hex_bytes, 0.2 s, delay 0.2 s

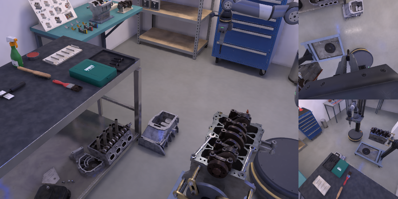R 431 734 1567, 0 100 0, 40 0 92, 13. Base. Camera 1864, 1 60 80, 100 -2 0

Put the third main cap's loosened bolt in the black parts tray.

7F47F27FD800800800FFF88E802800
